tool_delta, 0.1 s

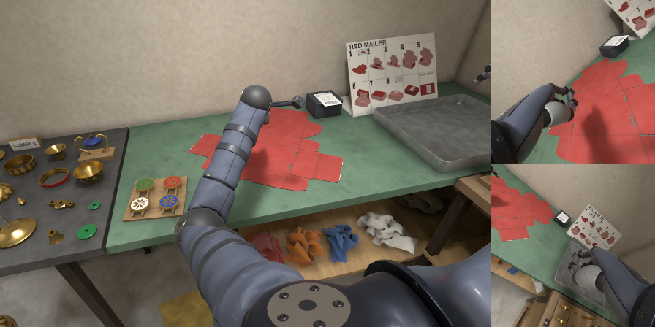R 566 280 589, 0 100 0, -21 0 98, 0, tips 33 78 94, 28 106 124, 5 40 64, -10 38 58, -22 37 55. L 27 442 729, 1 97 25, 1 25 -97, 0, tips 32 -78 94, 28 -106 124, 5 -41 64, -10 -38 59, -22 -37 54. Base. Camera 1444, -3 62 78, 100 4 0

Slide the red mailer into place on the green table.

R500500500t500501500i500503497m500500500r500500500l500500500 L472491539508502506500t500500500i500497498m500500500r500500500l500500500 B500500500
